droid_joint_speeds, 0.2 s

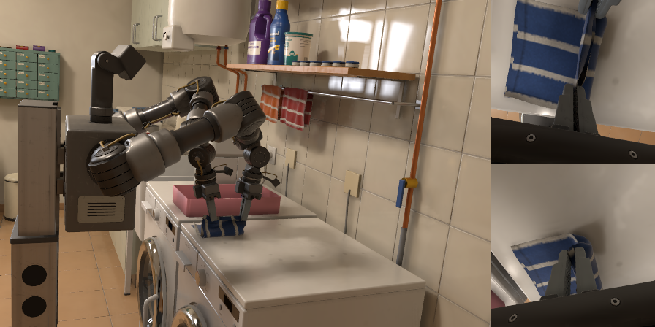R joints 116 -7 -121 80 -61 39 -2, 515 7 912, -14 -1 -99, 0 -100 1, 8. L joints 119 -3 -107 123 -67 3 34, 409 6 914, 24 -1 -97, 0 -100 1, 3. Torso joints 636. Base. Camera -55 -1429 1375, 36 92 -18, 93 -35 8

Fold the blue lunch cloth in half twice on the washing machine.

[-0.05, -0.19, -0.02, -0.18, -0.02, 0.01, 0.03, 0.96, -0.05, 0.18, -0.05, 0.23, 0.02, -0.20, 0.04, 0.95, 0.000, 0.000, 0.000, 0.00]
